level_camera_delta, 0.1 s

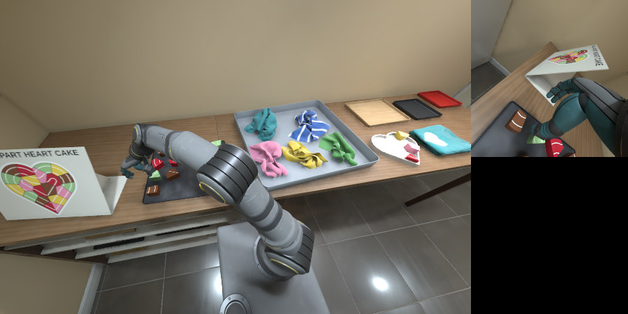R -359 509 312, 0 100 0, -100 0 -8, 55, tips 12 5 104, 18 74 105, 4 73 105. Base. Head -10 52. Camera 676, 0 79 62, 100 0 0

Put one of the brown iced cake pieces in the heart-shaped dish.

R499504500500500500501t500500500i500500500m500500500 B500500500
